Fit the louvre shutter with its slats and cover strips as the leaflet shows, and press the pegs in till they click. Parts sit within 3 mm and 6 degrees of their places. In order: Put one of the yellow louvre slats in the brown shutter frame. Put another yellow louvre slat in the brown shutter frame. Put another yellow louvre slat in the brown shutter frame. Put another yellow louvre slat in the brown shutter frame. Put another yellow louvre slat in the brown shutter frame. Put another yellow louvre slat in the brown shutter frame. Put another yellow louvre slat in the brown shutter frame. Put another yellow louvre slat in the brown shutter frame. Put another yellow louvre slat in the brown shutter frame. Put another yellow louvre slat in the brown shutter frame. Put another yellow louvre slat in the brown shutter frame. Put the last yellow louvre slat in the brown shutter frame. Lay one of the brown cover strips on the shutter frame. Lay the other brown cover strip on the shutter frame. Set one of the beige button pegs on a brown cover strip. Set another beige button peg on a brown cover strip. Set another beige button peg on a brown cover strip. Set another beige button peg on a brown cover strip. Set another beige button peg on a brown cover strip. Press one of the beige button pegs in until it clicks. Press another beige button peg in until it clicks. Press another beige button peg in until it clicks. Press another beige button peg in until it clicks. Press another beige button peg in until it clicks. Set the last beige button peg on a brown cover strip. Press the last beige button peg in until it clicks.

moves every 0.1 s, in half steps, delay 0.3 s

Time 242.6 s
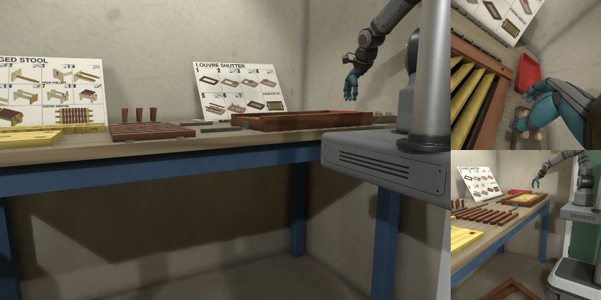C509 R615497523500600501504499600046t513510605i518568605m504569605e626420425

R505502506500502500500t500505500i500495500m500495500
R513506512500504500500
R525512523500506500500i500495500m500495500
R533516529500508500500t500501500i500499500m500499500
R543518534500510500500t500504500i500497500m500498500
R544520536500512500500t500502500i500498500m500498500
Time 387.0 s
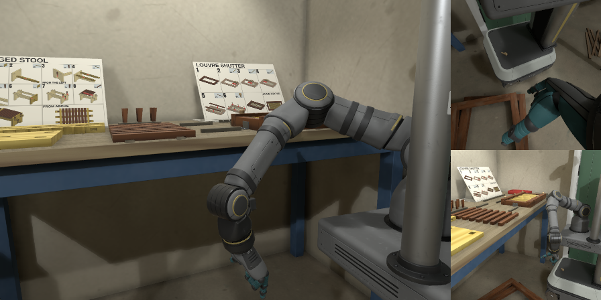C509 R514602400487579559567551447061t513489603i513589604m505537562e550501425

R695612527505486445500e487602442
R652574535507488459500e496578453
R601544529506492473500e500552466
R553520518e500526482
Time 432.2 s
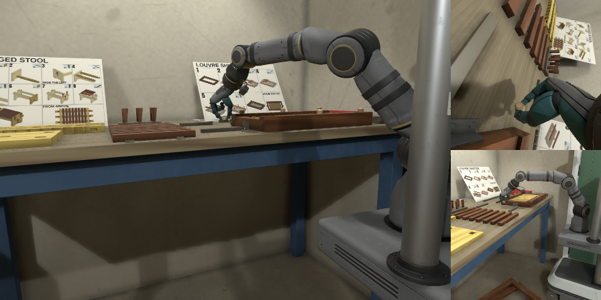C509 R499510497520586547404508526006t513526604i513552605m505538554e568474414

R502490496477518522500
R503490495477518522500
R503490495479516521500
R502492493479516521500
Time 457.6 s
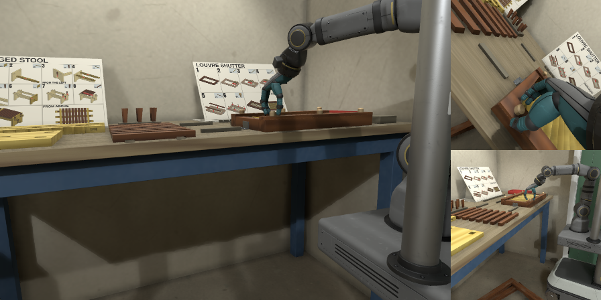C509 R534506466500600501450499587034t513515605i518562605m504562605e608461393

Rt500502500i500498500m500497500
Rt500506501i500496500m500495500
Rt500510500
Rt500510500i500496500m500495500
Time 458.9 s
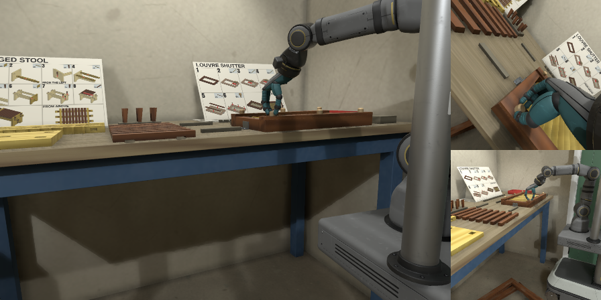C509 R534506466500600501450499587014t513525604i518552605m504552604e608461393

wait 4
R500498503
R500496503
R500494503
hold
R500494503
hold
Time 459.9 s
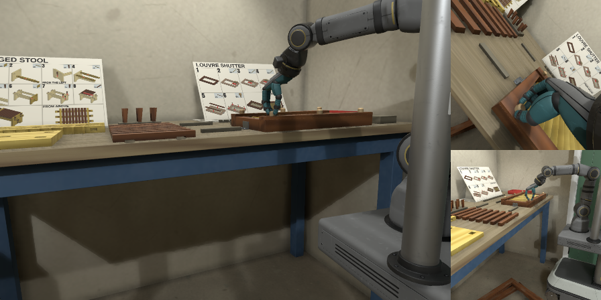C509 R534506466500600501450499587012t513526604i518552605m504551605e608461393

hold
Rt500504499i500498500m500499500
Rt500499500i499500500m500499500
Ri500501500m500501500
Rt500499500i500502500m500502500
Rt500498500i501503500m500503500
Rt500497500i500504500m500504500
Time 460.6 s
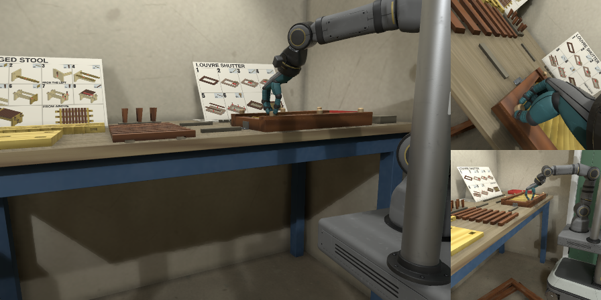C509 R534505466500600501450499587013t513525605i518552605m504551605e608461393

Rt500492499i500507500m500508500
Rt500494499
Rt500496500m500506500
hold
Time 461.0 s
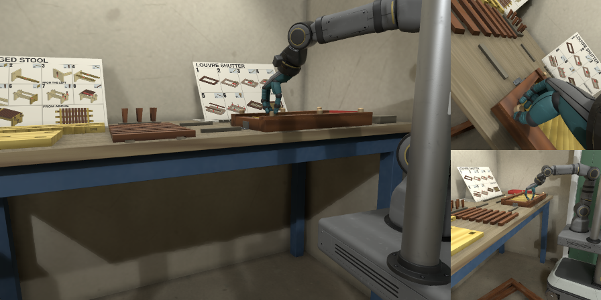C509 R534505466500600501450499587019t513522605i518555605m504554605e608461393

hold
hold
R501496502
R501490502i500501500
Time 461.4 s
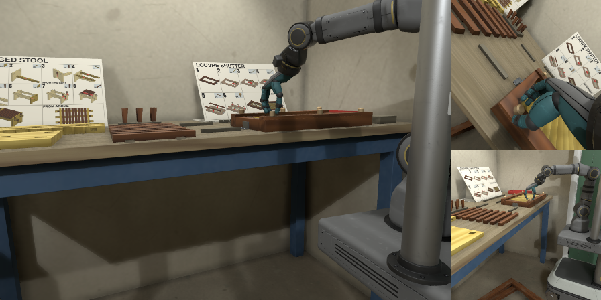C509 R533505466500600501450499587031t513517605i518560605m504561605e608461393

R501478504
R498470510
R489472536
R478478567
R466488593500498500500
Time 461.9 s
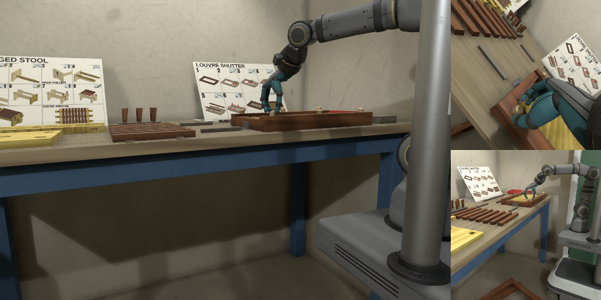C509 R533503466500600501450499587031t513517605i518561605m504561605e608461393

R461494605
R458498610
R458500613500498500500
R456500615
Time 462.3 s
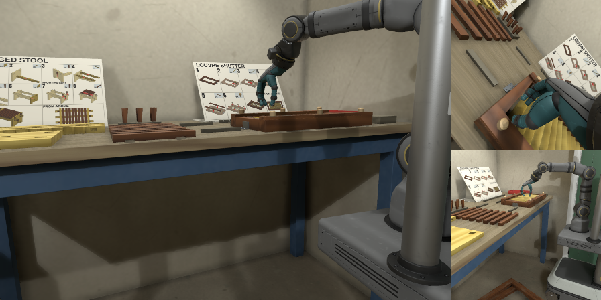C509 R530499475500600501450499587031t513517605i518561605m504561605e602461400

R455498613501496502500
R454502612
R457508603
R471520573
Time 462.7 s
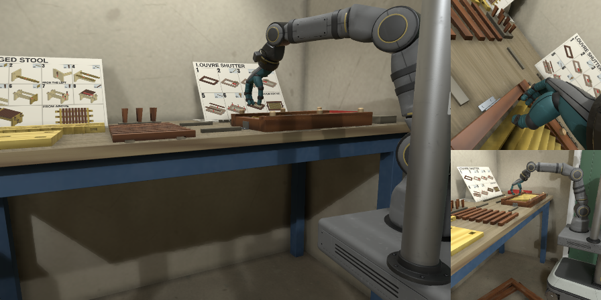C509 R523499494501600500449500586031t513517605i518561605m504561605e590464416

R484526540
R496526514
R501524504
R501520502
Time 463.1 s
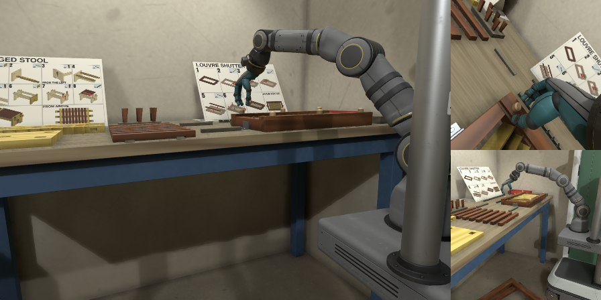C509 R515500511500600500448500585031t513517605i518561605m504561605e579476432

R502514499
hold
hold
hold
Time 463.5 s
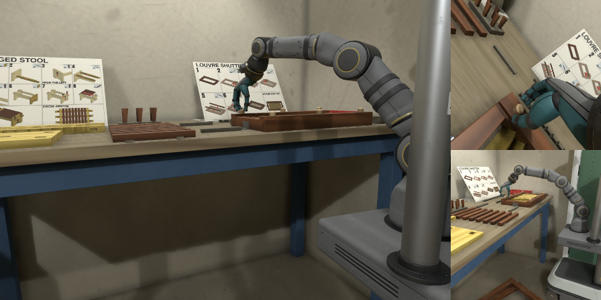C509 R515505513500600501448499585031t513517605i518561605m504561605e579476433

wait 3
R503498500
hold
hold
Rt500506500i500496500m500495500
Ri500490500m500490500
Rm500495500
Rt500505500i500496500m500495500
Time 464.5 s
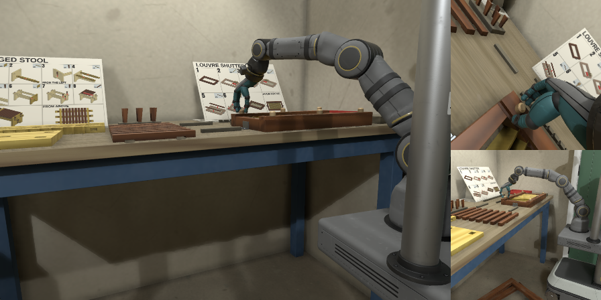C509 R515506513500600501448499585031t513517605i518561605m504561605e579476432

Rt500504500i500498500
Rt500501500i500499500m500499500
Rt500504498i500496499m500499499
Rt500507497i499494498m500498499
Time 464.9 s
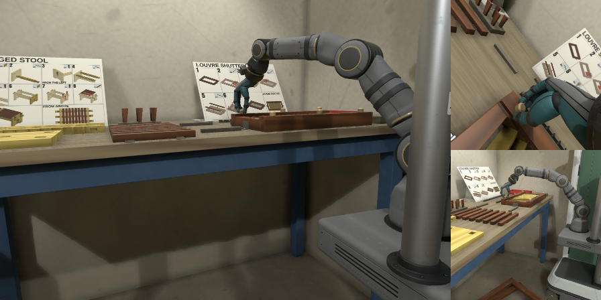C509 R515506513500600501448499585017t513524605i518553605m504554605e579476432

hold
Rt500504499i500496499
Ri500496499
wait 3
R501496502
R501494502
R500492500
R502492499
R503492500
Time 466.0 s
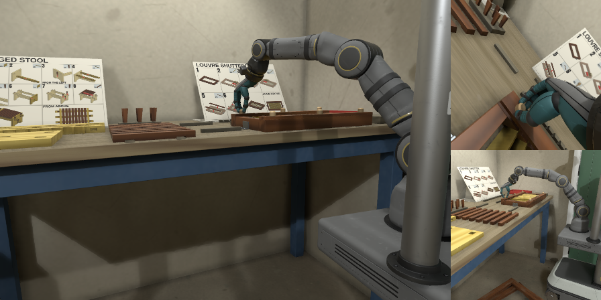C509 R515506513500600501448499585012t513527604i518552605m504552604e579476432

hold
Ri500496499m500499500
Rt500501500i500498500
Ri500498500
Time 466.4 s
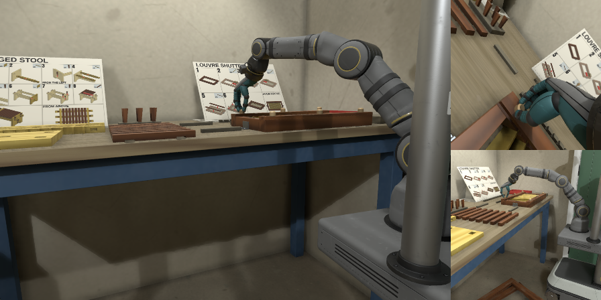C509 R515505513500600501448499585011t513528603i518551605m504551604e579476433

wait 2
Ri500499500
Rt500499500i500501500m500501500
Rt500498500i500502500m500502500
Rt500497500i500502500m500503500
Rt500497500i500503500m500503500
Rt500494500i500507500m500507500
Rt500493501i500508500m500507501
Rt500494501m500506501
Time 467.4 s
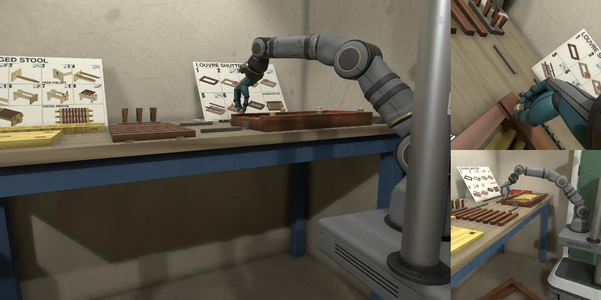C509 R515505513500600501448499585014t513526603i518553605m504553604e579476433

Rt500496501
Rt500497500
Rt500498500m500501500
hold
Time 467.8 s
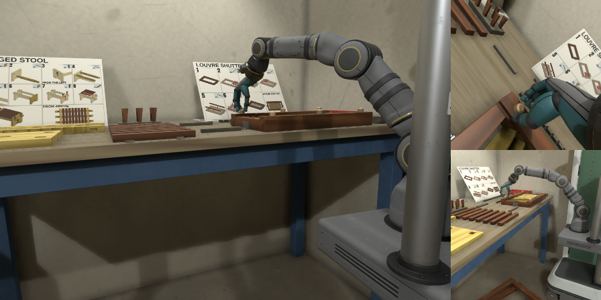C509 R515505513500600501448499585028t513519604i518561605m503560605e579476433

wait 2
R500496500
R500490500
R501482502
R507474502
R528472510500502500500
R555476521500506500500
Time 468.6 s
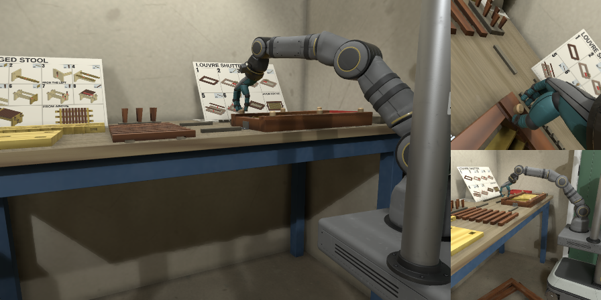C509 R515504513500600501448499585031t513518604i518561605m503561605e579476433

R580484534500510500500
R594490541498512501500
R599494544498512501500
R600496545500512500500
